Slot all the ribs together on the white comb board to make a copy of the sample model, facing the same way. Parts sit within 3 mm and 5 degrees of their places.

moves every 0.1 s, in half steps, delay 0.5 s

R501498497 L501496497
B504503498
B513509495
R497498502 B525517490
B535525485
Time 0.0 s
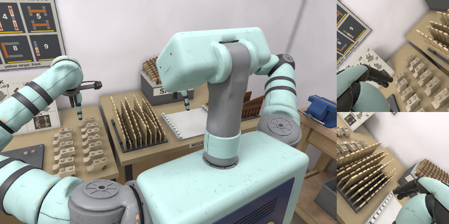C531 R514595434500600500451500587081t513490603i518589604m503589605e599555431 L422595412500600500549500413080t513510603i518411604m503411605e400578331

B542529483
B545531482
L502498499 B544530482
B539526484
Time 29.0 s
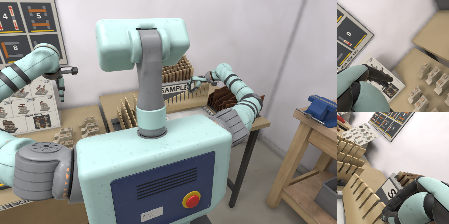C531 R535624520463593503416465542000t512535604i517540603m503546605e586599441 L396595442500600500540500409080t513510603i518411604m503411605e366578362

R501496497500498500500
hold
hold
hold
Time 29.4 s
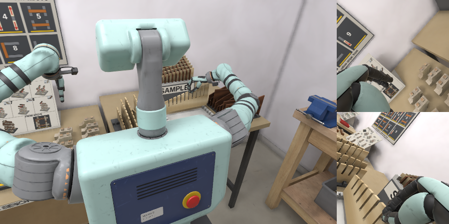C531 R535624521462593501415465539000t512535604i517540603m503546605e584599442 L396595442500600500540500409080t513510603i518411604m503411605e366578362

hold
hold
hold
R497496495
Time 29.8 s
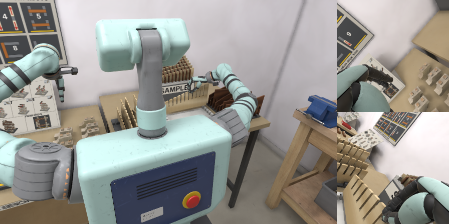C531 R535624521462592499414465538000t512535604i517540603m503546605e583599443 L396595442500600500540500409080t513510603i518411604m503411605e366578362

R495496496
R495496496500498500500
hold
R498496497
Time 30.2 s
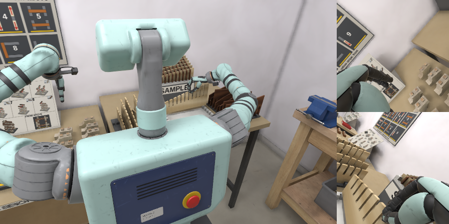C531 R535624521462592500414465538000t512535604i517540603m503546605e583599443 L396595442500600500540500409080t513510603i518411604m503411605e366578362

R497496495
R497496495499500498500
hold
R498496497
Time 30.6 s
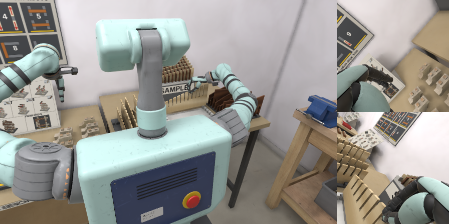C531 R534624520462592499414465537000t512535604i517540603m503546605e582599443 L396595442500600500540500409080t513510603i518411604m503411605e366578362

hold
hold
hold
R500496496500498500500
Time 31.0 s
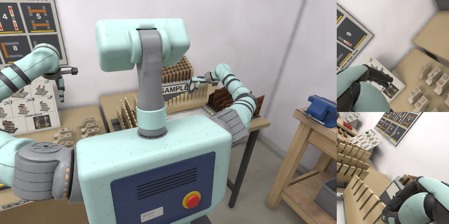C531 R534625520462593499414466537000t512535604i517540603m503546605e582599443 L396595442500600500540500409080t513510603i518411604m503411605e366578362

hold
R498496497
R498496497500498500500
R498498497
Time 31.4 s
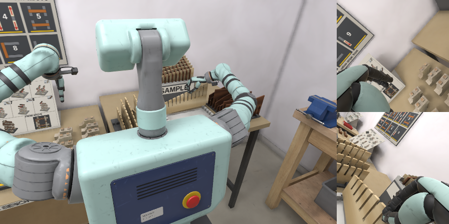C531 R533625520463593498414466537000t512535604i517540603m503546605e582599443 L396595442500600500540500409080t513510603i518411604m503411605e366578362

R498500497
R500502496
R500502496
R501500497
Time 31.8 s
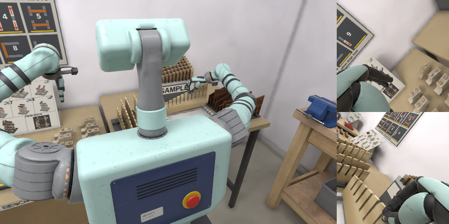C531 R533625520463593498413466536000t512535604i517540603m503546605e582599443 L396595442500600500540500409080t513510603i518411604m503411605e366578362

R501500497
R498500497
R498500497
R500500496
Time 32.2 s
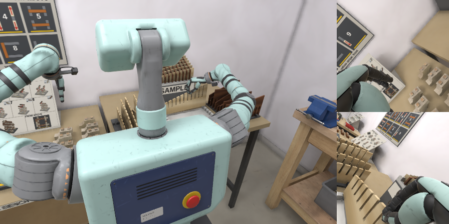C531 R533626520463593498413466536000t512535604i517540603m503546605e581599444 L396595442500600500540500409080t513510603i518411604m503411605e366578362

R500500496
hold
hold
hold
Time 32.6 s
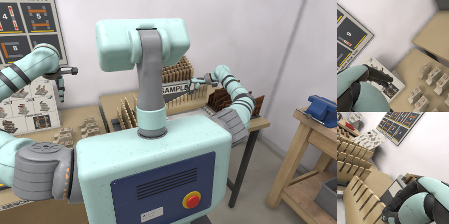C531 R533627520463593498413466536000t512535604i517540603m503546605e581600444 L396595442500600500540500409080t513510603i518411604m503411605e366578362

R501496497
R499496498500502500500
R498498497
hold
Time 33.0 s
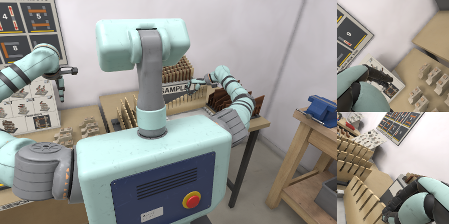C531 R533628520463593498413466536000t512535604i517540603m503546605e581600444 L396595442500600500540500409080t513510603i518411604m503411605e366578362

R500500496
R500500496
R500502496
R501502497
R502502496
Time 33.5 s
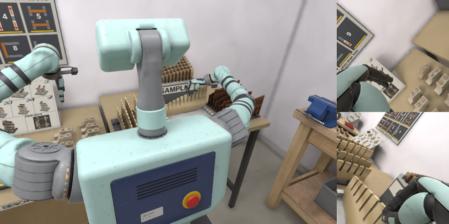C531 R533628520463593498413466537000t512535604i517540603m503546605e581600443 L396595442500600500540500409080t513510603i518411604m503411605e366578362

R502500496499500503500
R501500497
R501500497499500503500
R501500497499500503500
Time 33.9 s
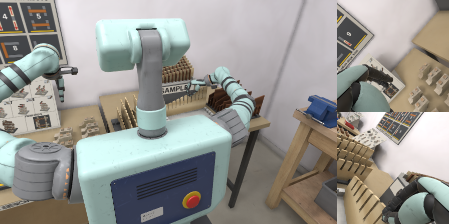C531 R533629520463593498413466536000t512535604i517540603m503546605e581601443 L396595442500600500540500409080t513510603i518411604m503411605e366578362

R501500497499500503500e484510504
R502498496
R502498496498500501500
R501498497
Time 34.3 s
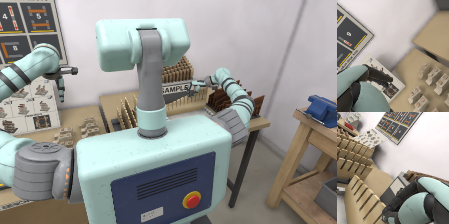C531 R534630520461592497414465537000t512535604i517540603m503546605e581602443 L396595442500600500540500409080t513510603i518411604m503411605e366578362

R501498497501500502500
hold
hold
Rt499497500m500503500
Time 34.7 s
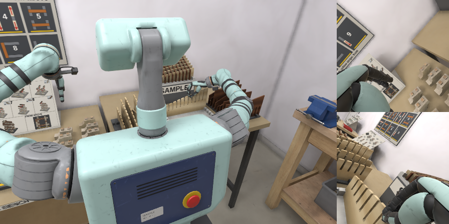C531 R535631520460591496415464537000t512535604i517540603m503546605e579603443 L396595442500600500540500409080t513510603i518411604m503411605e366578362

Rt500498499
Rt501498499m501503500
Rt501498499m501503500
Rt499494501m501503500
Rm500503500
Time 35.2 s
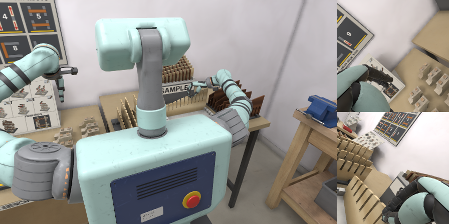C531 R535631520459591496415463537000t512535604i517540603m503546605e579603444 L396595442500600500540500409080t513510603i518411604m503411605e366578362

Rm499503500
Rt499497500m499503500
Rt499497500
Rm500501500
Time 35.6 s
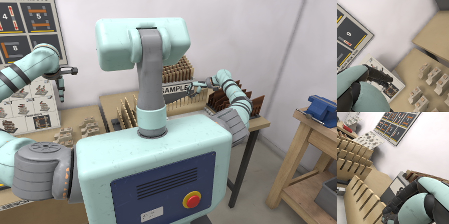C531 R535631521459591496415463537000t512533603i517540603m503550605e579603444 L396595442500600500540500409080t513510603i518411604m503411605e366578362

hold
hold
hold
R499492498
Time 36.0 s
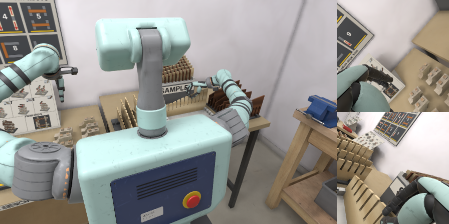C531 R535631521459591496415463537007t511527604i517540603m503553605e579603444 L396595442500600500540500409080t513510603i518411604m503411605e366578362

R499488498
R498484497
R498484497500500500500
R500484496
R501486497
R501486497
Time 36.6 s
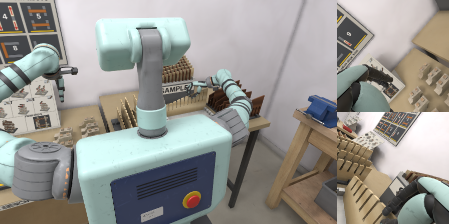C531 R535631521459591496415463537009t510525604i517540603m503554605e579603444 L396595442500600500540500409080t513510603i518411604m503411605e366578362

R498488497
R497490495
R500494496
hold
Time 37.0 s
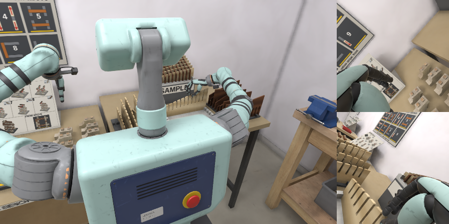C531 R535628521459591496415463537009t510525604i517540603m503554605e579602444 L396595442500600500540500409080t513510603i518411604m503411605e366578362

hold
hold
Rt500497501i500504502m501499499
Rt500489502i500518505m501491493
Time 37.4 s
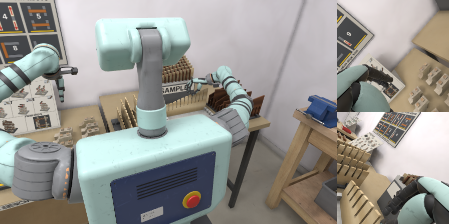C531 R535627521459591496415463537009t510525604i517540603m503554605e579601444 L396595442500600500540500409080t513510603i518411604m503411605e366578362

Rt501478502i498532505m501482477
Rt503473500i497542500m501484468
Rt503474498i496532497m501493468
Rt502483497i497520496m501498481
Rm501499491
Rt500496499m500499495
